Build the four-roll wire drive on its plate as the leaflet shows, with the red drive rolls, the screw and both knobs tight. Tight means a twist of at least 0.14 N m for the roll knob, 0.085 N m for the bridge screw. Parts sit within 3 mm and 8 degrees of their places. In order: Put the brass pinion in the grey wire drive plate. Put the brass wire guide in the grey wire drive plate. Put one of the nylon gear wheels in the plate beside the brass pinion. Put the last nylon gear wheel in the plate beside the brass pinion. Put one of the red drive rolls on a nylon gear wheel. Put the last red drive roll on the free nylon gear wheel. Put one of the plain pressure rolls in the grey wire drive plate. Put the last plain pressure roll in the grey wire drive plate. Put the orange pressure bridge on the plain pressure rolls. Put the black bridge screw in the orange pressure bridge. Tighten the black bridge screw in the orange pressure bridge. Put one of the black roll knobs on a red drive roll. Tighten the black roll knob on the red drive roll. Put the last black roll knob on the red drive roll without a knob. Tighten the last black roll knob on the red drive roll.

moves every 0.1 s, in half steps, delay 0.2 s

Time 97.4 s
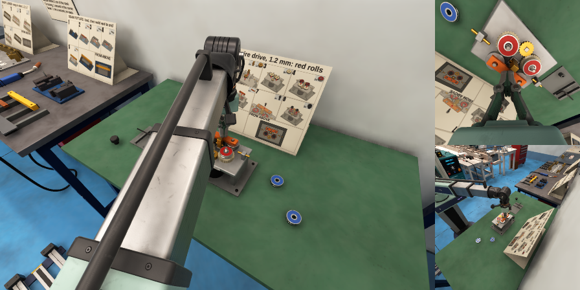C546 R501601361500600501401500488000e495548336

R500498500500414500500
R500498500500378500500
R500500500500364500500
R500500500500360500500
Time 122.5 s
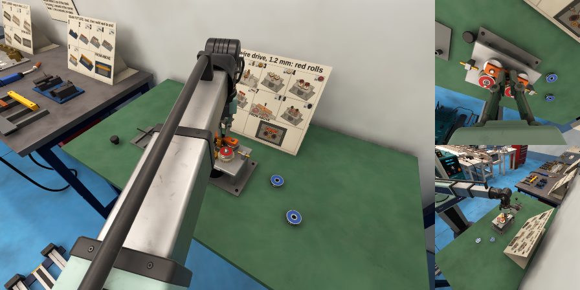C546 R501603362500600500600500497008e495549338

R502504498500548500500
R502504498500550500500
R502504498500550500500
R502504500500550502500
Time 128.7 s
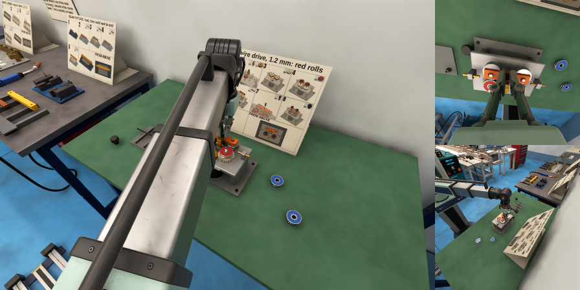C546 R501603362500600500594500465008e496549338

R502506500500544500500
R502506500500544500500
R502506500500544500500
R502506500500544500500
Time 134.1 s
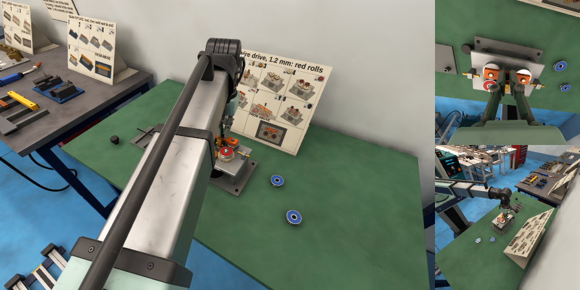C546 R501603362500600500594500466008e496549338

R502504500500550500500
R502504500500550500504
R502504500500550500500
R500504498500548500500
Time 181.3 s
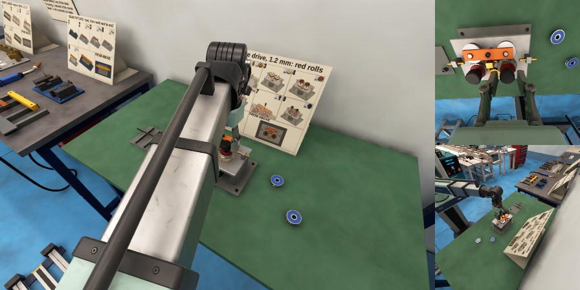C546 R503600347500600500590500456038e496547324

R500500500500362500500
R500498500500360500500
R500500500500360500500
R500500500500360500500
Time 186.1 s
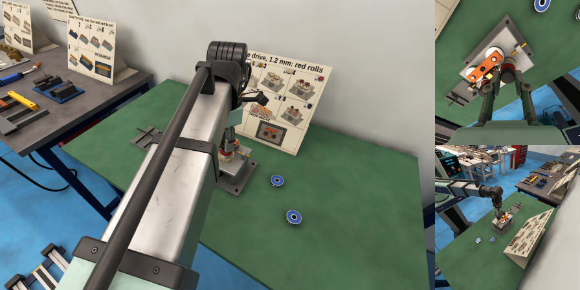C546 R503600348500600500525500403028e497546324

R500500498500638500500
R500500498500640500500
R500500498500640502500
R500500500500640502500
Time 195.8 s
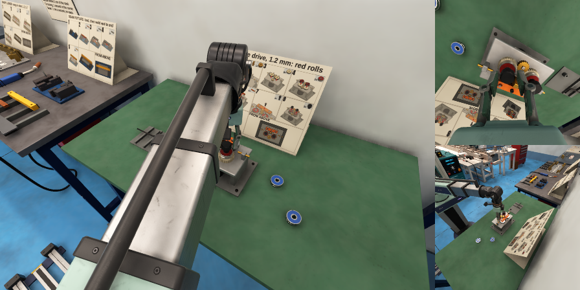C546 R503600347500600500400500498038e497547323

R500500500500374500500
R500500500500372500500
R500500500500372500500
R500500500500372500500
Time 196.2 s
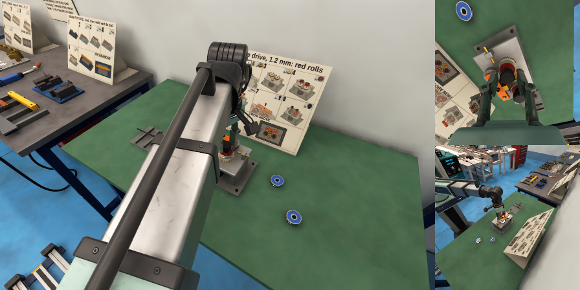C546 R503600347500600500425500434038e497547323

R500500500500372500500
R500500500500380500500
R500500500500416500500
R500500500500456500500
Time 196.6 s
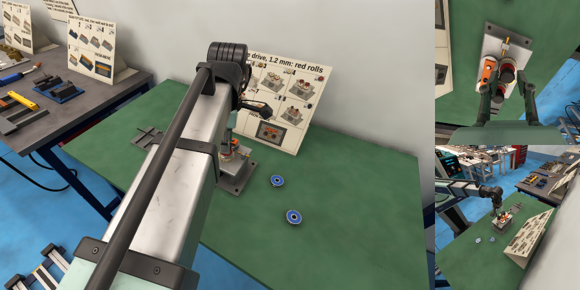C546 R503600347500600500492500400038e497547324

hold
hold
hold
R500500500500500500485
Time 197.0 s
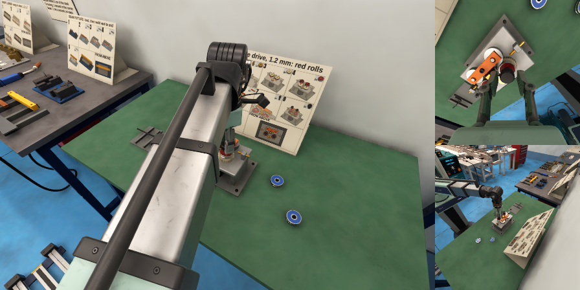C546 R503600347500600500530500405038e497547324

hold
hold
hold
hold
hold
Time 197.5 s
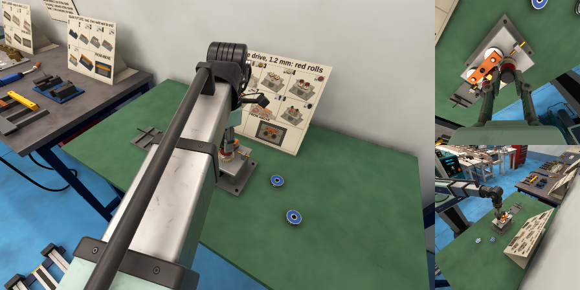C546 R503600348500600500530500405028e497547324

R500500498500508500494
R500500498500548500500
R500500498500592500500
R500500498500624500500
R500500498500636500500
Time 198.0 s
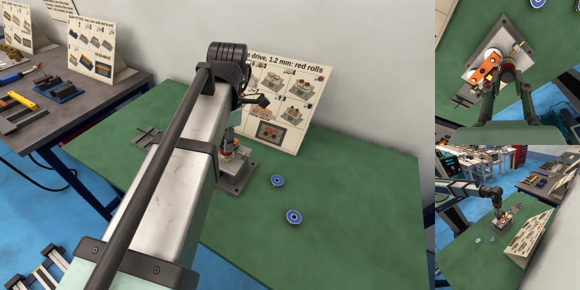C546 R503600348500600500523500403028e497547324

R500500498500640500500
R500500498500642500500
R500500498500642500500
R500500498500634500500
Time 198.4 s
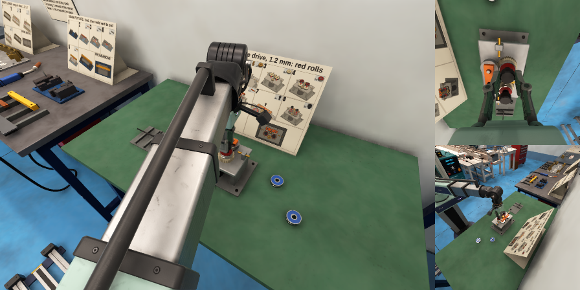C546 R503600348500600500449500414028e497547323

R500500498500596500500
hold
hold
hold
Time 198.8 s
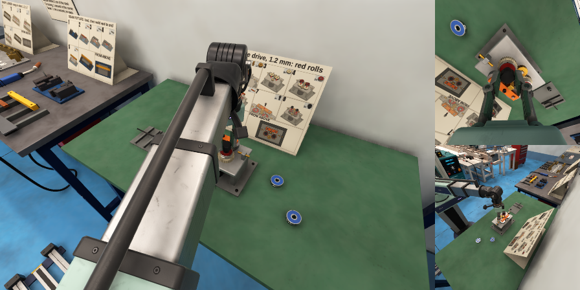C546 R503600347500600500404500473028e497547323

hold
R500500500500504500540
R500500500500504500540
R500500500500504500540
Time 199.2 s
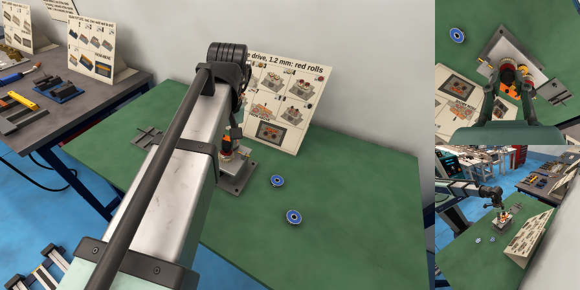C546 R503600347500600500402500479028e497547323

R500500500500502500538
hold
hold
R500482500
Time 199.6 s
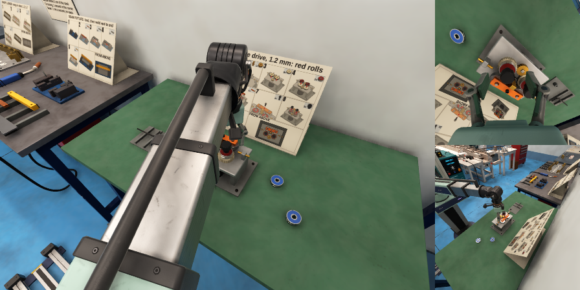C546 R503600347500600500402500480070e497547323

R500452500
R500414500
R500388500
R500382500
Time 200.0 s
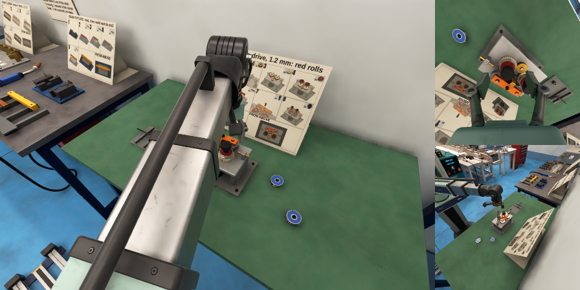C546 R503595347500600500402500481070e497544323

R500394500
R500424500
R500458500
hold
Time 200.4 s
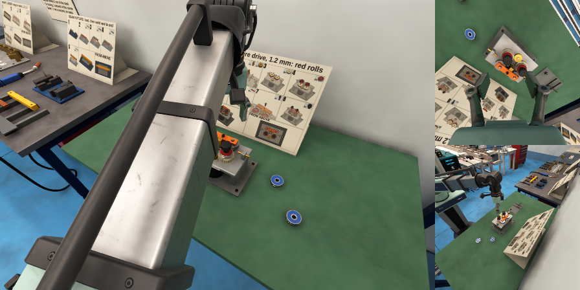C546 R503576347500600501402500481070e497528324

hold
hold
hold
hold
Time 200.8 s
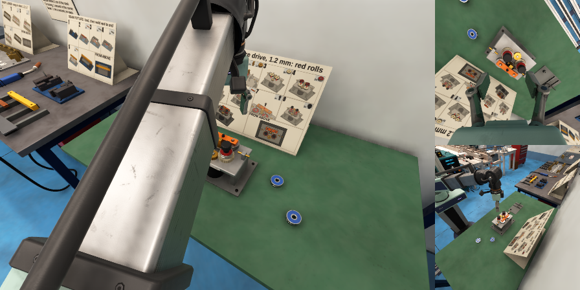C546 R503573347500600500402500481070e497523324

hold
hold
hold
hold
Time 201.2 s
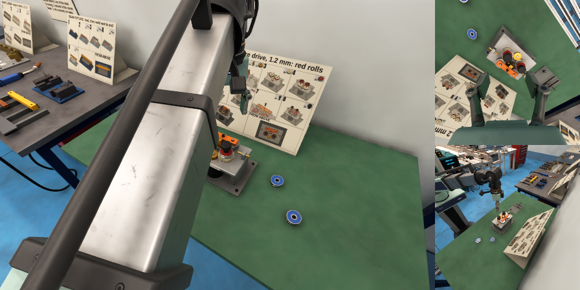C546 R503573347500600500402500481070e497523324

hold
hold
hold
hold
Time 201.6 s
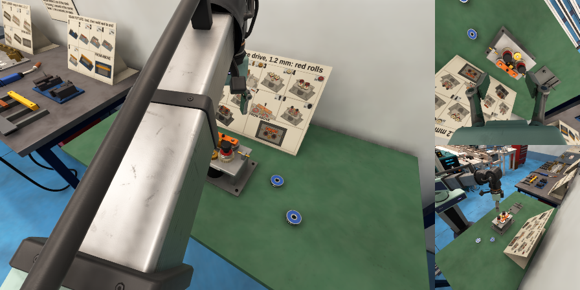C546 R503573347500600500402500481070e497523324

done
